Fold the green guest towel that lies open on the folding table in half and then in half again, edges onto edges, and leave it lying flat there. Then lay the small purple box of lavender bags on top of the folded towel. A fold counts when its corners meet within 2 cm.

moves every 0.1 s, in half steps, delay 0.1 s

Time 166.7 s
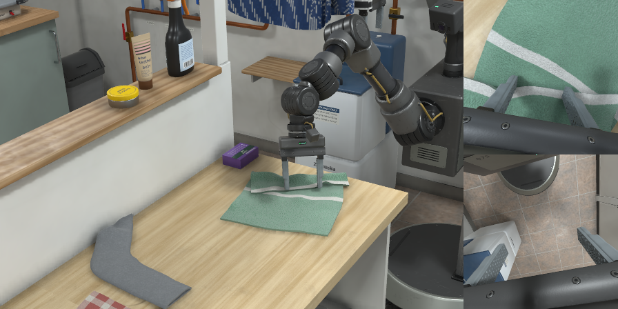C526 R604667812500600500444500417110e658631849 L533713640501595469400500497071e570640720

L526444495501504498490
L548444495503506495477
L565452497504510493500
L574462498504512493472
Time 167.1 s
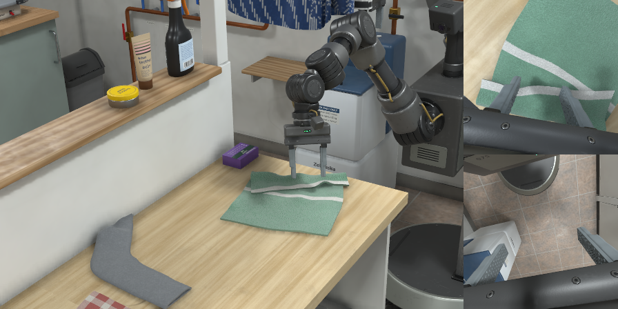C526 R604667812500600500444500417110e658631849 L540702639502596470400502501061e577636720

L579480499503510497500
L581496501504506501484
L579510501505506503500
L577516500505504505495
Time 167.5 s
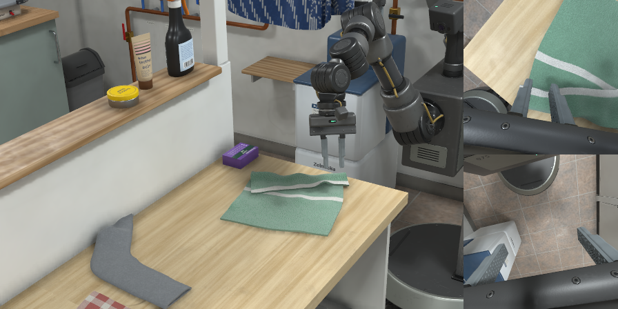C526 R604667812500600500444500417110e658631849 L554698639502596473400504508025e582633722

L565516501504502505500
L548512501503502503500
L527506501
hold
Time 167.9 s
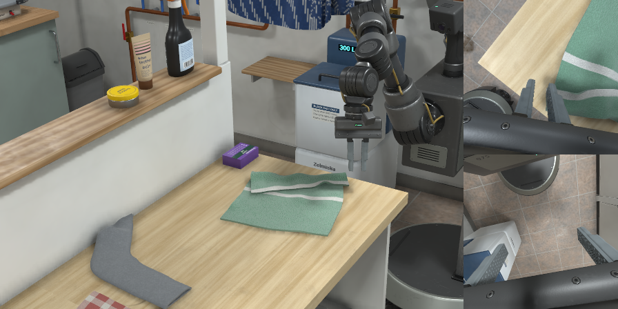C526 R604667812500600500444500417110e658631849 L568702639498597476401500510020e587630723

L500500500500500500500
L500500500
hold
L497508505500498500500
L489522511500496500500
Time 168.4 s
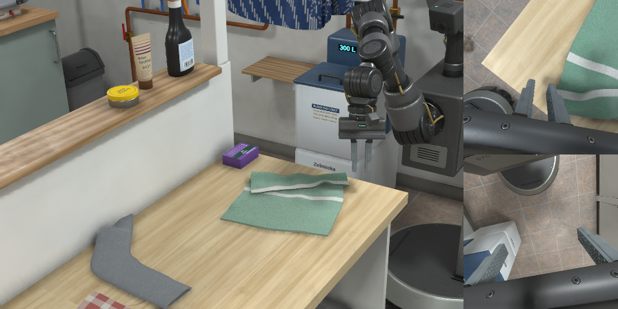C526 R604667812500600500444500417110e658631849 L569702639497597476401500511020e587630723

L484532517500496500500
L484534517500494500500
L489526513
hold
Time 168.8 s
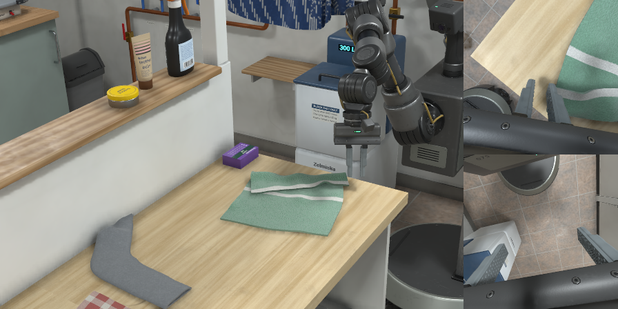C526 R604667812500600500444500417110e658631849 L566708642498597476400500507020e583632726

L499502502
hold
hold
L500508500
L498514501
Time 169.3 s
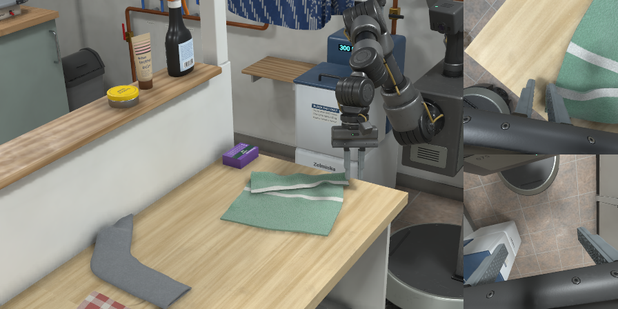C526 R604667812500600500444500417110e658631849 L565709642498597476400500507020e583632726

L498518501
L500516500
L500510500
hold
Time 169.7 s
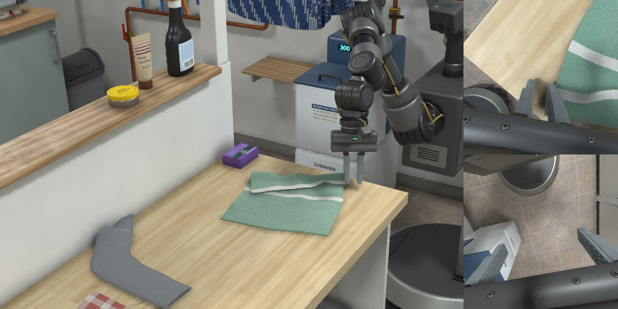C526 R604667812500600500444500417110e658631849 L565712643498597476400500507020e581633725

hold
hold
L502504499
L500508500
L500510500
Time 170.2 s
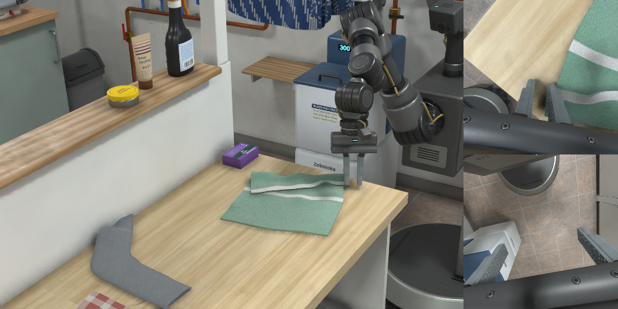C526 R604667812500600500444500417110e658631849 L565714642498597476400500507020e581633725

L500508500
L502504491
L502504477500504500500
L502504462500506500500
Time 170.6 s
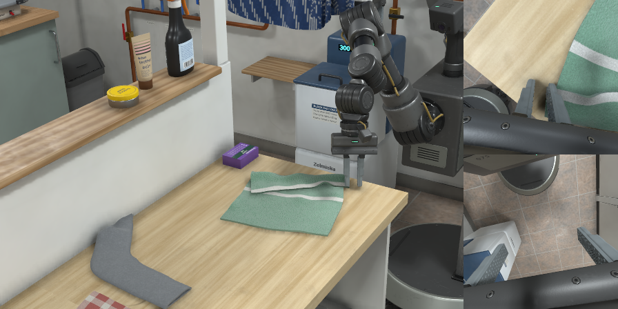C526 R604667812500600500444500417110e658631849 L565714642498597476400500507020e580633724

L502502454498508501500
L500504454498506499500
L496502455496506499500
L494502454496506499500
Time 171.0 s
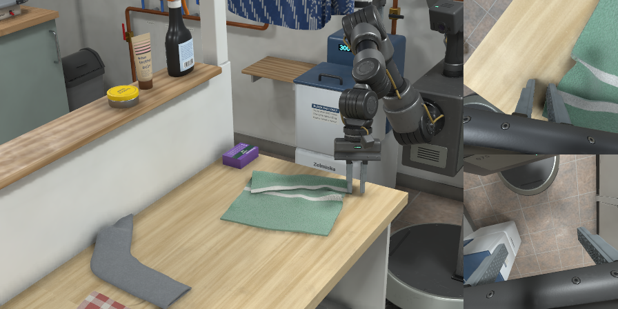C526 R604667812500600500444500417110e658631849 L565714632497597474401500513020e581634715

L491502453496508501500
L492502455496508501500
L492502456496506501500
L493500467496504501500
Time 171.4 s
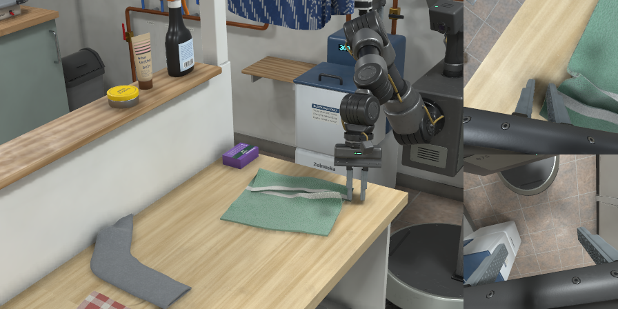C526 R604667812500600500444500417110e658631849 L564714623495596473402500518020e581636708

L495502481
hold
L499500498
hold
L501502502
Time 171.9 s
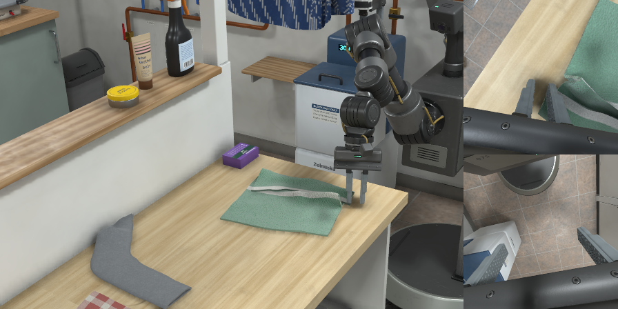C526 R604667812500600500444500417110e658631849 L563714621494596472402499518020e581637706

L504502515499498498500
L506502529501496498500
L507502542504494499500
L508502544504492499500
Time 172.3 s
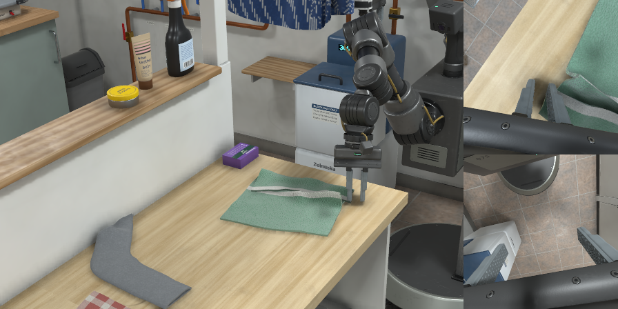C526 R604667812500600500444500417110e658631849 L564714626495596472401500516020e581636711

L508500544503492497500
L508502544503494497500
L506502544504494499500
L503502543502492499500
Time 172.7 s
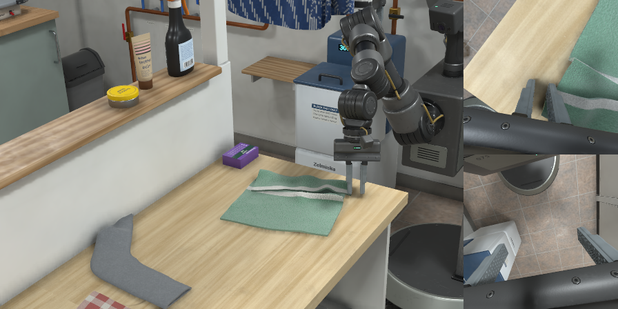C526 R604667812500600500444500417110e658631849 L565714635498597474401500511020e580634719

L501500541502492499500
L500500539502494499500
L501502525
L500500508502498499500
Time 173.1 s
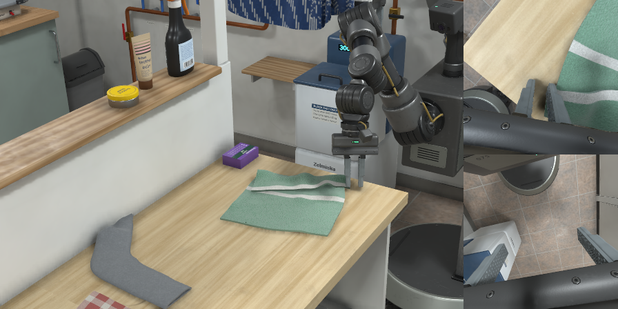C526 R604667812500600500444500417110e658631849 L565714642499597475400500507020e579634724

hold
hold
hold
L500476500500500500505
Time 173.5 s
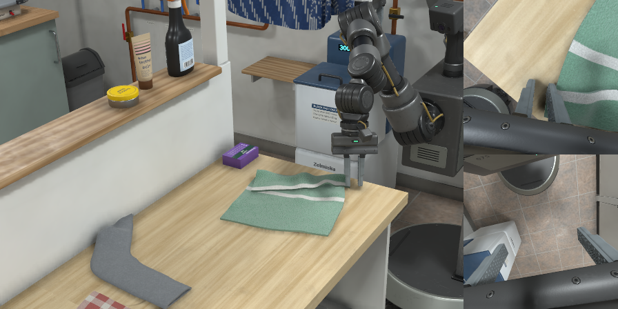C526 R604667812500600500444500417110e658631849 L565713642499597475400500506020e580633725

L498452501500498500510
L492446500502486499500
L482458503502472501511
L475474501502466501500
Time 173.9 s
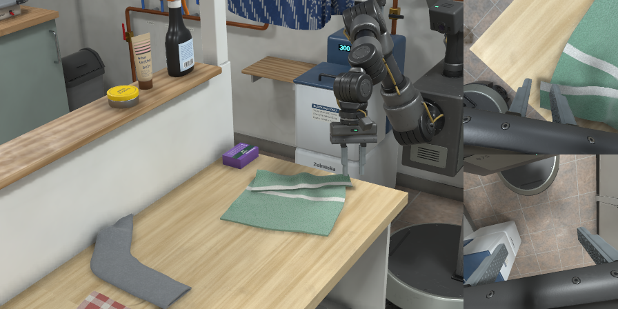C526 R604667812500600500444500417110e658631849 L564705642501597476400500499034e583632726

L473482501502464501504
L473484501504462501500
L473482501504462501504
L475484501502464501500
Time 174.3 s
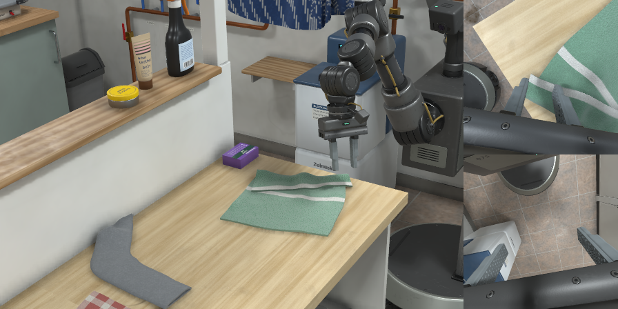C526 R604667812500600500444500417110e658631849 L558700643506598480405500470042e584632722

L476486502502464501505
L474484503502464501500
L474484503504462501503
L474486503504462501500
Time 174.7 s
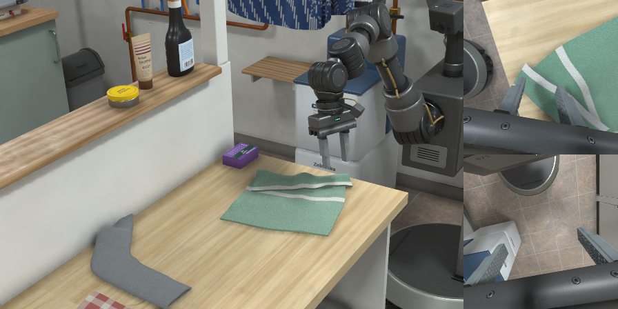C526 R604667812500600500444500417110e658631849 L553698643510598483414500449050e585632719

L476490502502464501504
L478492504501464502500
L481496507501464502503
L484498509501464502500
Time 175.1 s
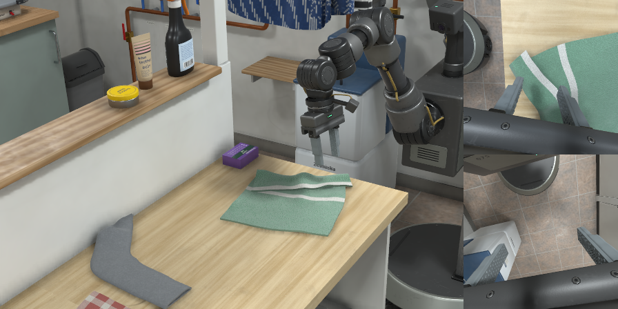C526 R604667812500600500444500417110e658631849 L548696644513599489433500425057e586633712

L483500507501462502504
L483500507501462502500
L481500507501464502503
L481500507501464502500
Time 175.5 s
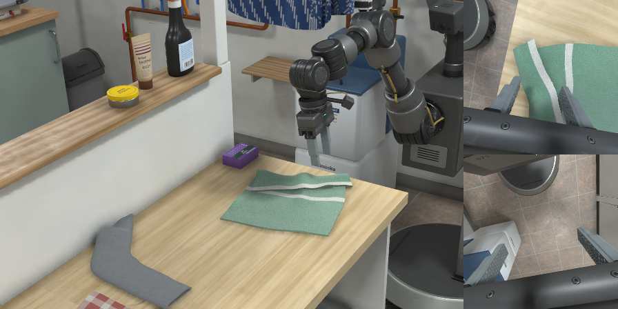C526 R604667812500600500444500417110e658631849 L544696645514599493456500410064e585634709

L484500509501464502504
L483500507501464502500
L483500507502464501500
L485500506502468501500
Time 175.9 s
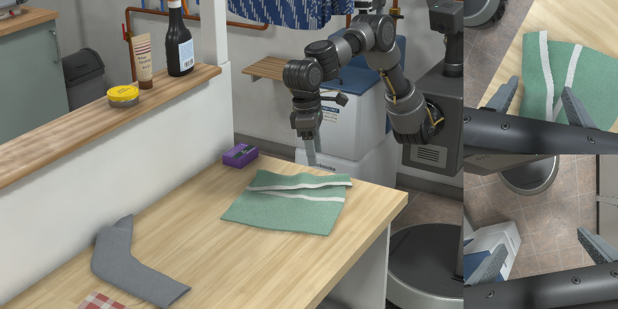C526 R604667812500600500444500417110e658631849 L541696646514599496478500403068e585635707

L489500505500474500500
L493500504
L497500503500496500503
hold
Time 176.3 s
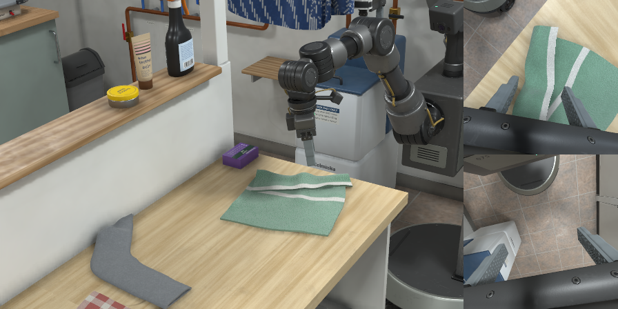C526 R604667812500600500444500417110e658631849 L539696647514599499493500400068e584636705

hold
hold
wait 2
L502520508503496495494
L502542516508494490489
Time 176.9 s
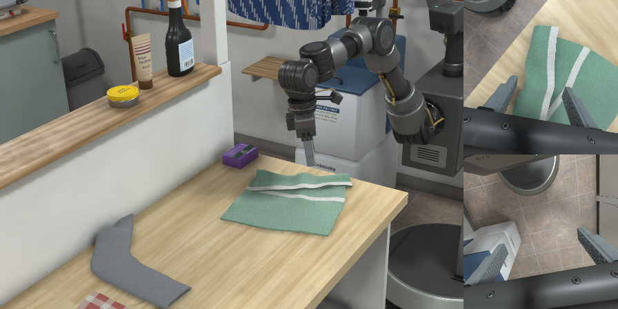C526 R604667812500600500444500417110e658631849 L539696647514599499493500400071e584636705

L501554518509494489500
L500548516509496489500
L503530512
hold
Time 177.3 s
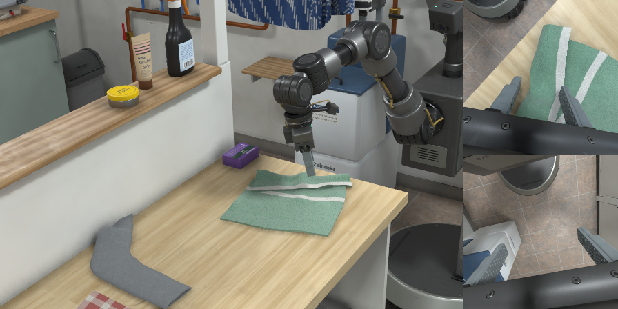C526 R603667812500600500444500417110e658631849 L539705651521598506497507400060e580639703

hold
L500498500
hold
L498504501
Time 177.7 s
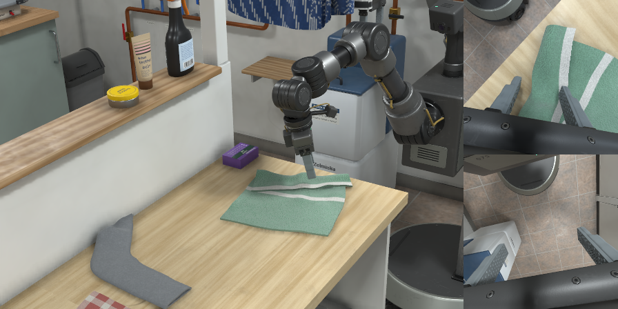C526 R604667812500600500444500417110e658631849 L539707651522597507497507400060e580639703

L500512500502500499500
L500518500
L500520500
L500516500
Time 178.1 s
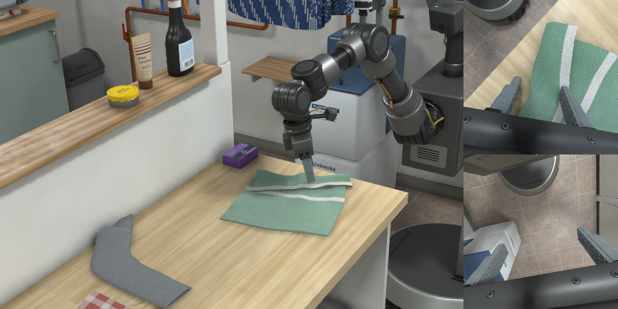C526 R604667812500600500444500417110e658631849 L539709651522597507497508400060e580639702

L500514500
L500510500
L500506500
L501502502
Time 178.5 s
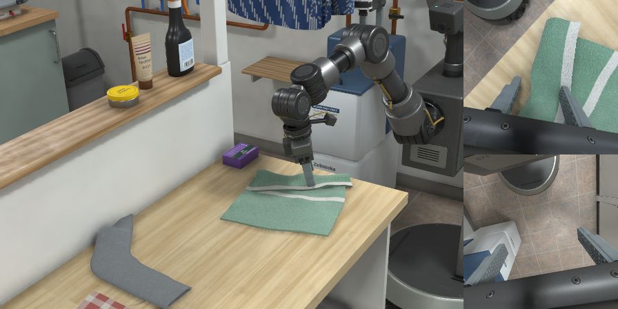C526 R604667812500600500444500417110e658631849 L539712651523597507497508400060e579640702

hold
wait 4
L500502500
L500504500499500498494
L501504502
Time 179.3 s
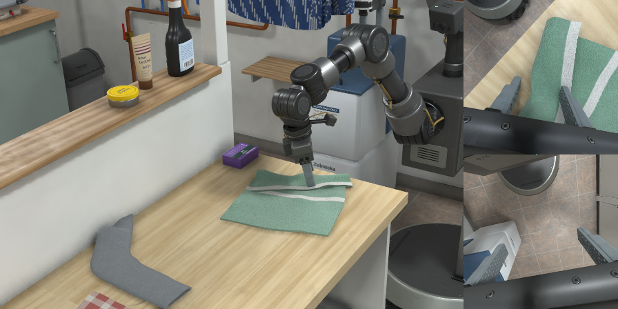C526 R604667812500600500444500417110e658631849 L539712651523597507497508400060e579640702

L502502506500500500487
L502502508
L502502508502500499492
L502502508
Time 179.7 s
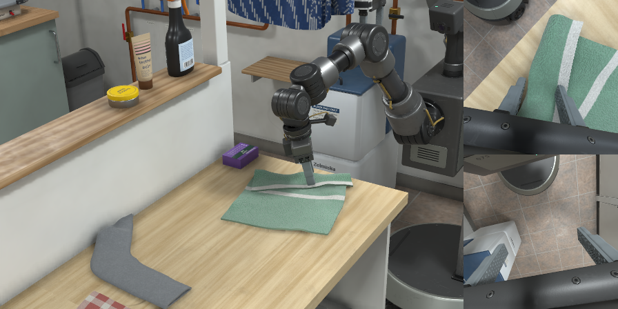C526 R604667812500600500444500417110e658631849 L539713652523597507497508400041e579639703

L502502508504500499493
L502502508
L502502508504500501493
L502502508
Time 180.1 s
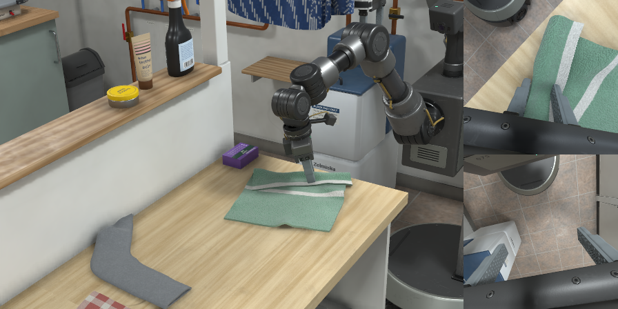C526 R604667812500600500444500417110e658631849 L539713654523597508497509400027e579639703

L502502506504500499500
hold
L501502502
hold
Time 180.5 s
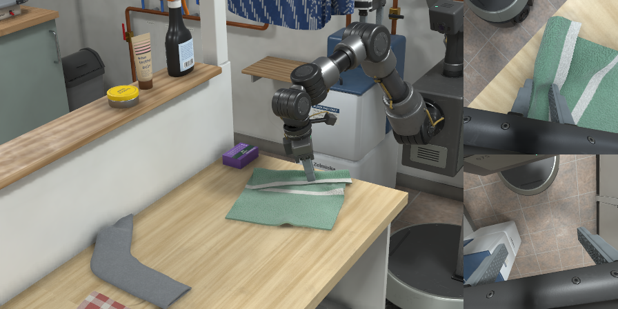C526 R604667812500600500444500417110e658631849 L540713655523597510497511401026e580639702

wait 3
L501502502504500501494
L499502502507500502490
L498502501507500502490
L498502501506500500491
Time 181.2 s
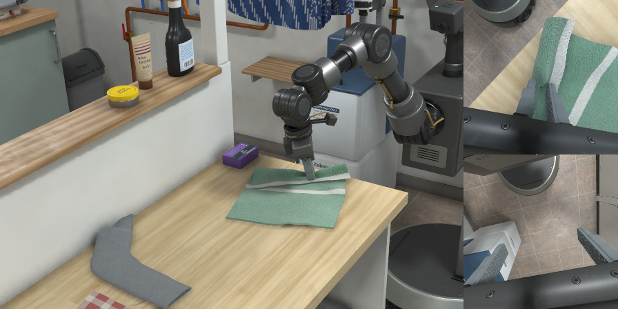C526 R604667812500600500444500417110e658631849 L540713655523597513497514401016e581639701

L496504501506500500500e495518472
L498506501504500499493e497508488
L503504503504500499493e504498499
L505504503502502499494e491524465
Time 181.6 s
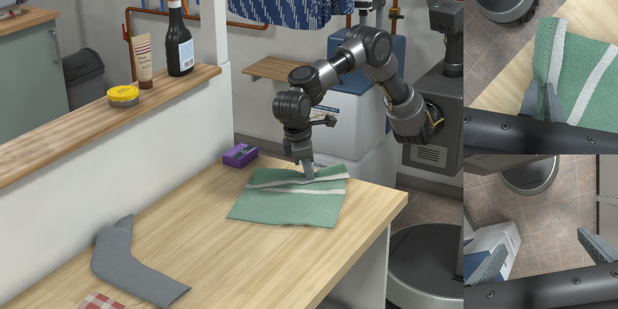C526 R604667812500600500444500417110e658631849 L539713655523596516497517401011e581640698

L504506501500500500494e488528464
Re502500499 L502506499500500500495e486530464
L505508503e486516495
Le496522478
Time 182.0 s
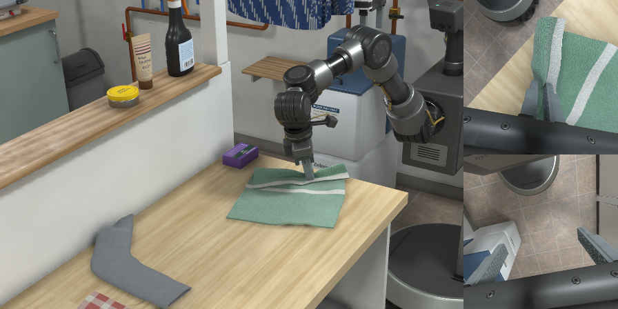C526 R604667812500600500444500417110e658630849 L539713654521597516497517401010e580641696

Le500514477
Le502512470
Le502512470
Le502512470
Le502514470
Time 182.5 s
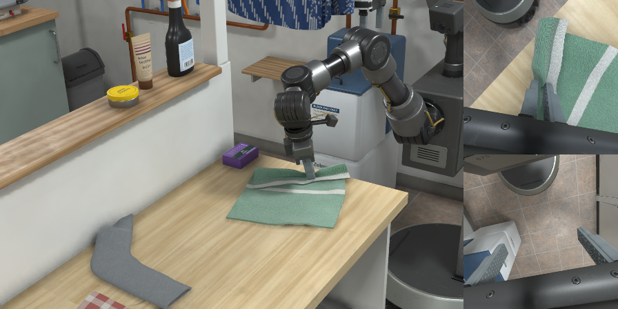C526 R604667812500600500444500417110e658631849 L540713655522596516497517401010e579642697

Le502514470
Le502512470
Le502512470
Le493508496
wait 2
L498490494496502499500
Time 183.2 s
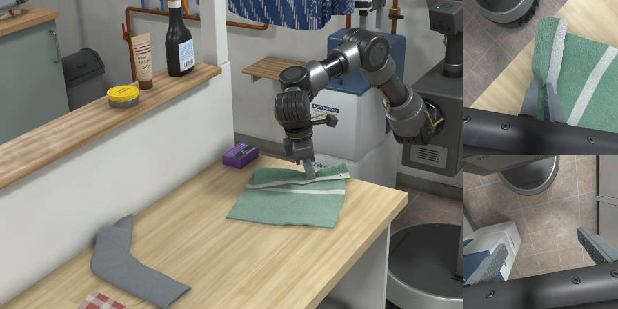C526 R604667812500600500444500417110e658631849 L540713655523596516497517401010e578643697

L494474487489504499500
L490466478485506500500
L490468470484508500500
L489470466484508500500
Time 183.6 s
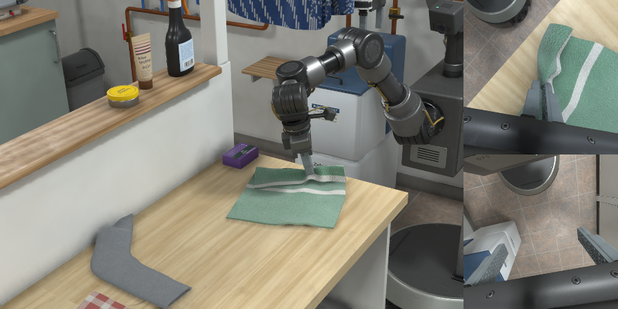C526 R604667812500600500444500417110e658631849 L538707651523597506493508401006e575643702

L489474468484508500500
L492484479
L498494492496502501500
hold
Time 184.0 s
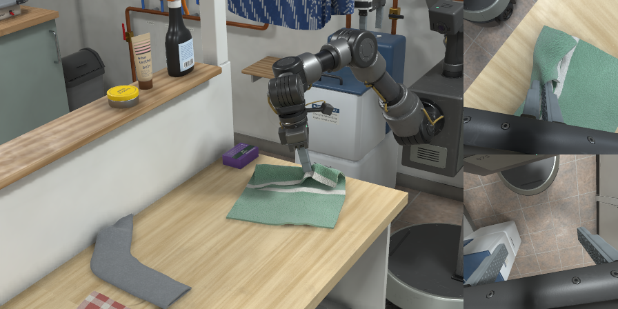C526 R604667812500600500444500417110e658631849 L537703646523597499490501401006e572644704

hold
hold
hold
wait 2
L497480490486504502500
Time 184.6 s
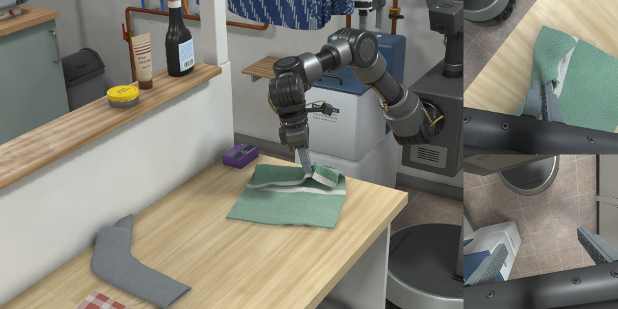C526 R604667812500600500444500417110e658631849 L537703646523597498490501401006e572644704

L494460477474506505500
L491454467467508507500
L490460457465510508500
L485474446464510506500
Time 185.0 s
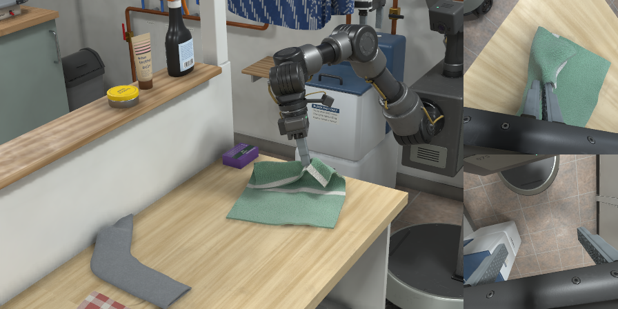C526 R604667812500600500444500417110e658631849 L535696641519596480485483403006e573642708

L482482441464510506500
L482488443467510507490
L484490450471510506500
L492492469481506505500
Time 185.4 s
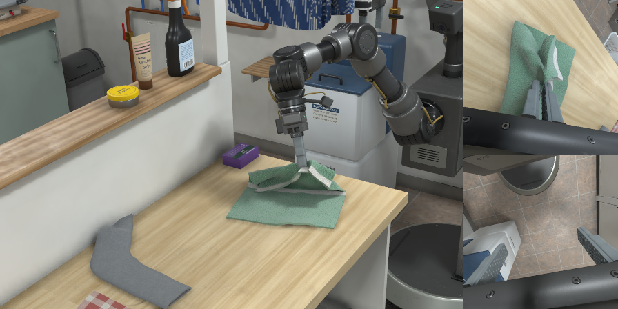C526 R603667812500600500444500417110e658631849 L532693629513589457480460411006e573641710

hold
hold
hold
hold
